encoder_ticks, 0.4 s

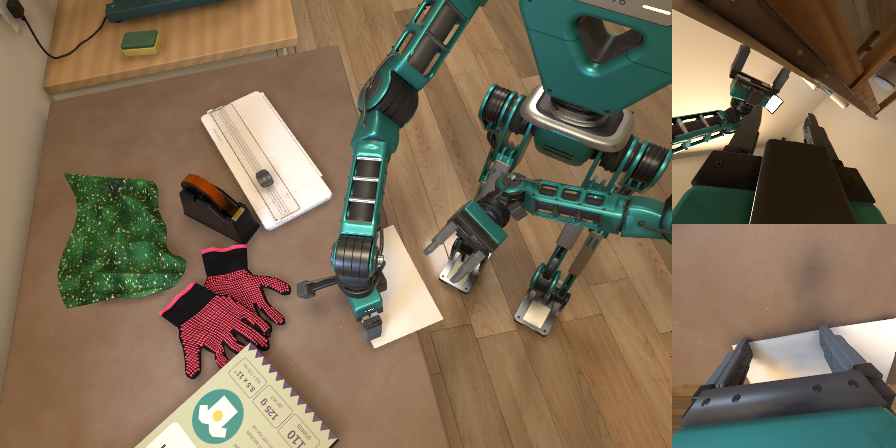R joints 58 11 -53 45 -133 86 59, 583 -158 15, 0 0 -100, -56 -83 0, 94. L joints 28 8 -91 84 -65 -74 -53, 438 -69 57, 98 -17 0, 16 90 -41, 60. Torso joints 190. Camera 862 76 907, -39 -36 -85, -57 82 -9
2704,2172,1448,2559,538,3029,2720,94,2370,2137,1013,3000,1314,1201,1448,60,190

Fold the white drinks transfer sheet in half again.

2693,2265,1434,2738,583,3084,2575,56,2351,2143,1037,2972,1288,1233,1742,77,190
